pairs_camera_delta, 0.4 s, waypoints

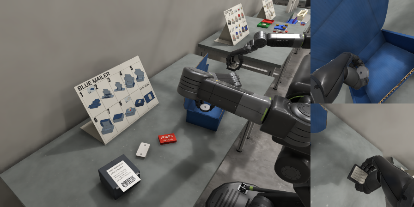R 496 -237 1370, -1 80 60, -74 -41 53, 49, tips 15 14 124, 21 77 125, 4 78 125, -12 78 122, -28 74 109. L 267 15 1134, 0 80 60, 75 40 -53, 36, tips 15 -21 124, 21 -69 125, 4 -74 125, -13 -72 121, -27 -70 109. Base. Camera 1550, 1 -80 -60

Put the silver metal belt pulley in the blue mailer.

R: position x=+0 y=+0 z=-1 rotation rx=+0.0 ry=+0.0 rz=+0.0 grip=-15 thumb thumb_x=+1 thumb_y=+21 thumb_z=-4 index index_x=+0 index_y=-12 index_z=-2 middle middle_x=+0 middle_y=-6 middle_z=-1 ring ring_x=+1 ring_y=-2 ring_z=+0 little little_x=+0 little_y=+0 little_z=+0 | L: position x=+0 y=+40 z=+34 rotation rx=+0.3 ry=-0.1 rz=+0.0 grip=-15 thumb thumb_x=+0 thumb_y=-18 thumb_z=-4 index index_x=+0 index_y=+6 index_z=-1 middle middle_x=+1 middle_y=+7 middle_z=-2 ring ring_x=+0 ring_y=+4 ring_z=-1 little little_x=+0 little_y=+0 little_z=+0 | base forward=+0 left=+0 turn_left=+0.0
